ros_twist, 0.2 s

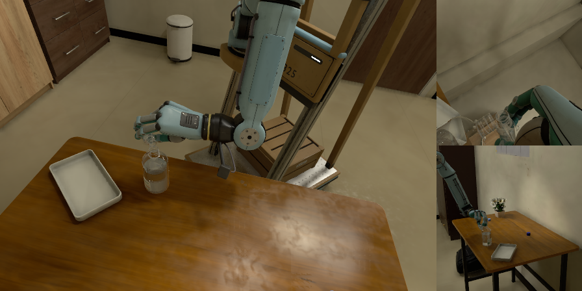R 737 191 146, 49 -64 -59, 69 -13 71, 21, tips 15 26 125, 24 61 125, 7 64 126, -10 42 56, -22 42 51. Camera 880 635 576, -45 -55 -71, -83 55 10

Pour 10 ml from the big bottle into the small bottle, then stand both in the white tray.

twist: {linear: {x: -0.001, y: 0.003, z: 0.002}, angular: {x: -0.02, y: 0.00, z: 0.00}}
gripper: {position: 0.006}
thumb: {thumb_x: 0.000, thumb_y: 0.000, thumb_z: 0.000}
index: {index_x: 0.000, index_y: 0.000, index_z: 0.000}
middle: {middle_x: 0.000, middle_y: 0.000, middle_z: 0.000}
ring: {ring_x: 0.000, ring_y: 0.000, ring_z: 0.000}
little: {little_x: 0.000, little_y: 0.000, little_z: 0.000}
